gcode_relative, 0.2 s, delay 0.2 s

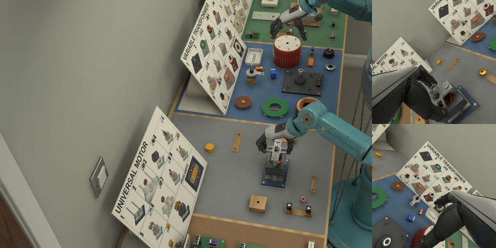R 419 -209 1048, 0 0 -100, 100 0 0, 96, tips 15 -12 123, 21 106 124, 4 106 125. L 390 289 971, -1 -2 -100, -100 0 1, 61, tips 15 -9 125, 24 -84 126, 6 -85 125. Base. Camera 262 1402 2280, 25 -65 -72, -96 -26 -10

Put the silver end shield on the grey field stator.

T2 G91 G1 X0.2 Y0.1 Z-2.3 A0.0 B0.0 C0.0 S45.7
